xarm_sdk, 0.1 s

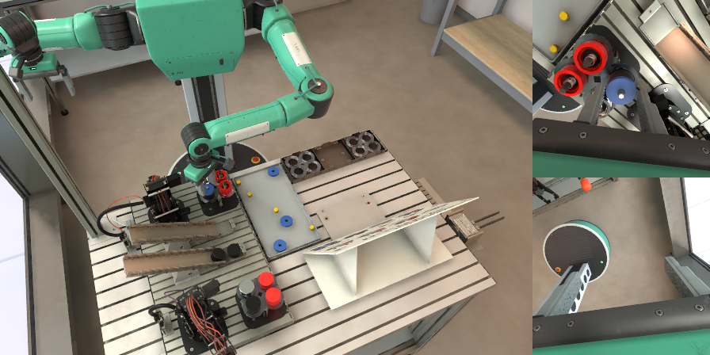R 295 -449 1169, -1 -1 -100, 0 -100 1, 110. L 561 -50 945, 0 0 -100, 72 -69 0, 43. Base. Camera 1331 -14 1926, -61 12 -78, 21 98 -1
right.set_servo_cartesian([294.6, -449.2, 1168.5, 179.6, 0.6, 0.0])
right.set_gripper_position(850)
left.set_servo_cartesian([561.1, -49.7, 945.0, -179.8, 0.0, 46.0])
left.set_gripper_position(330)
base.move(0.0, 0.0, 0.0)

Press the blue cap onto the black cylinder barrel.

right.set_servo_cartesian([294.7, -449.2, 1168.5, 179.6, 0.7, 0.0])
left.set_servo_cartesian([560.2, -49.6, 945.1, -179.8, 0.0, 46.0])
left.set_gripper_position(128)
